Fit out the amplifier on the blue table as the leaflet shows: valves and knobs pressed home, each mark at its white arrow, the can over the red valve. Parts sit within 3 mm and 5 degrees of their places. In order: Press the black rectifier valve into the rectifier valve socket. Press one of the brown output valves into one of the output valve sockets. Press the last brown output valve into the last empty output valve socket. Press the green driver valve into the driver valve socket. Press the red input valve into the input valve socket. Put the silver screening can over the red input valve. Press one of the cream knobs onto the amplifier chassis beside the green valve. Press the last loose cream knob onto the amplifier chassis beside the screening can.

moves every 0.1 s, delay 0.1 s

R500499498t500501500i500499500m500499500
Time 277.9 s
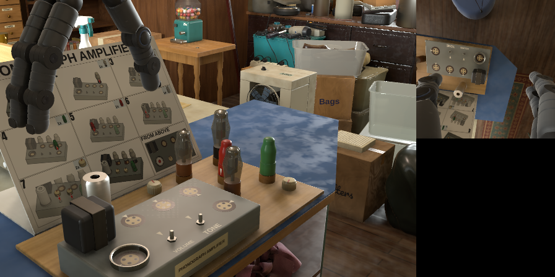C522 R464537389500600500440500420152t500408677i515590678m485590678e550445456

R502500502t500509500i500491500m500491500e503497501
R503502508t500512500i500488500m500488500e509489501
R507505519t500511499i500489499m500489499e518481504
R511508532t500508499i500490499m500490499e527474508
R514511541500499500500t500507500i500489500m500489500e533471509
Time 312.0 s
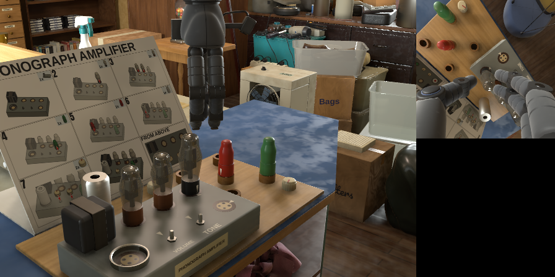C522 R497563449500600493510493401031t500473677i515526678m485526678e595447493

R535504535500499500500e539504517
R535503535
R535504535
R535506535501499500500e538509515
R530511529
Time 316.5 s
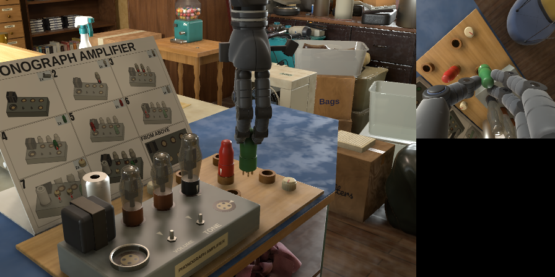C522 R513573452500600495512495401011t500482676i515518678m485513677e608451501

R481491456m500480491e469495484
R483495460e472498486
R486499467e476501489
R492504480
R497507491
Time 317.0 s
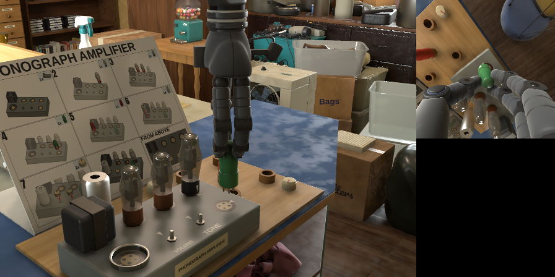C522 R504572432501600495512495401011t500482676i515518678m485513677e590448492

R501505498
R501501499
hold
hold
R499499498498500500500
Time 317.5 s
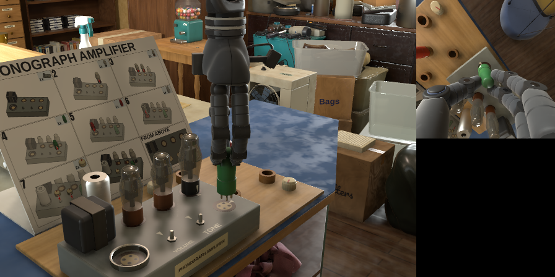C522 R504573431500600494513494401011t500482676i515518678m485513677e589450492

R498500499496500501500
R498502500496500501500
R500503500
R500504498
R500504498
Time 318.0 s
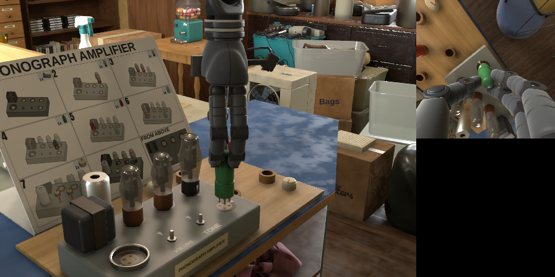C522 R503575431499599489513489401011t500482676i515518678m485513677e591453495

R500504498
R500504499
R500505499
R500505498
R500506498
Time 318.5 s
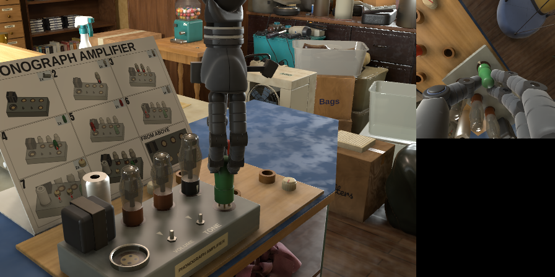C522 R503577431499599489512490401011t500483675i515519678m485513677e590454495

R500507499
R500507499t500526487i500474488
R501508499
R501509499
R501510499e498505501
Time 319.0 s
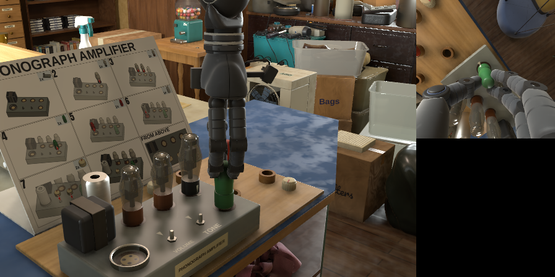C522 R503580431499599489512489401011t500483675i515519678m485513677e589457496

R501510499t500527486i500475489
R500499498
hold
hold
R501499498
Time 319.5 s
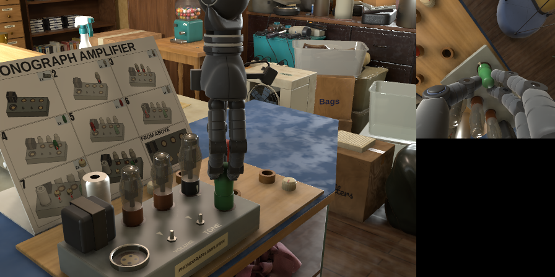C522 R503580431499599489512489401011t500483675i515519678m485513677e590456496

hold
hold
R501498498
R501496498
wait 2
R501498498500500500500
hold
